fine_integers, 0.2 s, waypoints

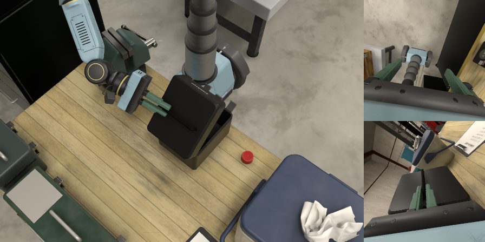R 356 -628 234, 95 22 -23, 0 -72 -69, 10. L 351 -67 316, 0 0 -100, 0 -100 0, 110. Camera 740 -990 1123, -32 36 -88, 76 65 -1
35591,-62792,23405,-19924,5840,-14406,981,35090,-6730,31636,31409,8,-2,11000

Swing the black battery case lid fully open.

35480,-63402,23492,-19579,6100,-14167,586,35052,-6765,31646,31413,9,1,11000
